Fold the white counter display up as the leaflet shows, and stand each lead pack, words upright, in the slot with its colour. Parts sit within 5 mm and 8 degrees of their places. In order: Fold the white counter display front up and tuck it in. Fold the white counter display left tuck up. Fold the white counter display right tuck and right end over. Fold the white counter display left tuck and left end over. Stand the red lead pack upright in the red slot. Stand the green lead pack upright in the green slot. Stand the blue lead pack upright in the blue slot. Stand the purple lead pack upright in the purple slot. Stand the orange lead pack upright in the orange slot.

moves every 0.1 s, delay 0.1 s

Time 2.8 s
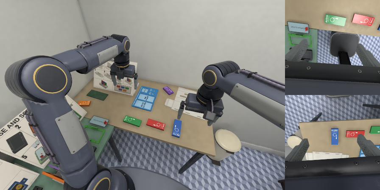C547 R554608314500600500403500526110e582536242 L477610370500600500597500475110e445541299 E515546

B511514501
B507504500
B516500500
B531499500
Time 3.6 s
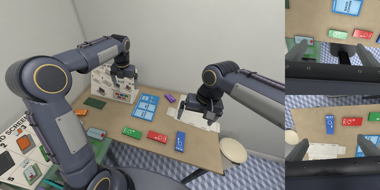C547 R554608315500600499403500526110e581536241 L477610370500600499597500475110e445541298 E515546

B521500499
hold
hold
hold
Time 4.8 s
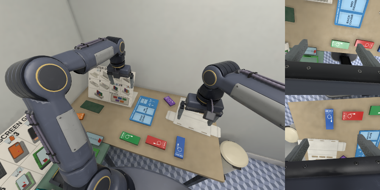C547 R554608315500600500403500525110e582536242 L468614380503600507596499473110e443543302 E515546

L470513531509501498500
L470513531509501498500
L471513531508501498500
R500500499 L472513530508501498500
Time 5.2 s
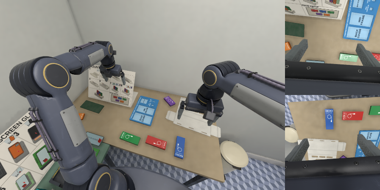C547 R554608315500600500403500526110e582536242 L455621394506598519596499471110e440546307 E515546

L483508518
L494501504
L500498499501500500500
hold
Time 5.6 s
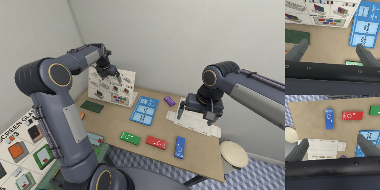C547 R554608315500600500403500526110e582536242 L451623399508597523596499471110e438548309 E515546

L499500501501501500500
L489505512504501499500
L477511524506501498500
L471513530508501497500
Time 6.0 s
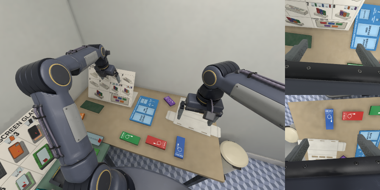C547 R554608315500600500403500525110e582536243 L446625405509596528595499470110e436551312 E515546

L470513531508501497500
L470512530508501498500
L471512530509501498500
L471512531509501498500
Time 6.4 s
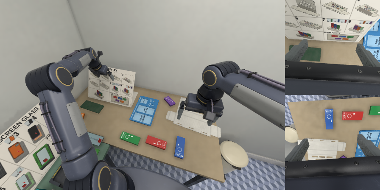C547 R554608315500600500403500526110e582536242 L432631418514591539595499468110e430560319 E515546

L472512529508501498500
L483507517505501499500
L495501504
L501498499
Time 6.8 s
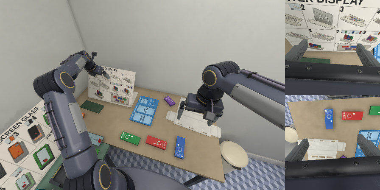C547 R554608315500600500403500526110e582536242 L425635427516588545594500467110e427567324 E515546

hold
hold
hold
L501498498
L502497498
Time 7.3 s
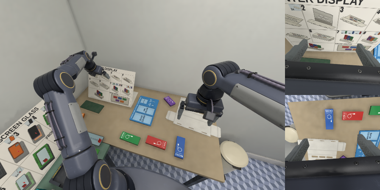C547 R554608315500600500403500526110e582536242 L425635427516588545594500467110e427567324 E515546

hold
hold
hold
B500497500
B499488499
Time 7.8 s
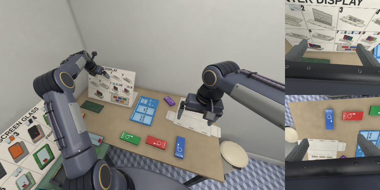C547 R554608315500600500403500526110e582536242 L425635427516588545594500467110e427567324 E515546

B498475497
L504497497 B497463495
B495452494
B494445494
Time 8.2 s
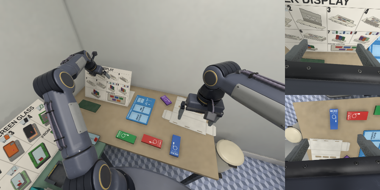C547 R555608314500600500403500526110e585536240 L426635426516588545594500467110e431566322 E515546

B494439493
B494437493
B494440493
B495443493
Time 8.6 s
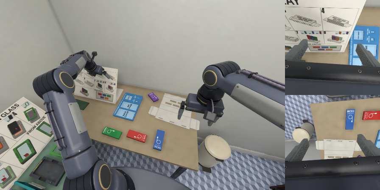C547 R554608315500600500403500526110e585536241 L425634426516588545594500467110e430567323 E515546

B496451494
B496461496
B497472497
B499485498
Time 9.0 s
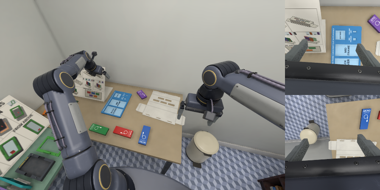C547 R554608315500600500403500525110e582536242 L425634427515588545594501467110e427567324 E515546

hold
hold
hold
hold
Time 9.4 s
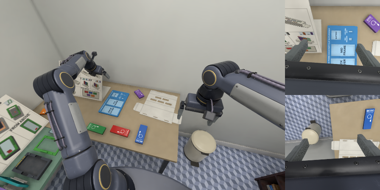C547 R554608315500600500403500525110e582536242 L425635426516588545594500467110e427567324 E515546

hold
hold
hold
hold
R501503499e500504501 L501502499e500505501
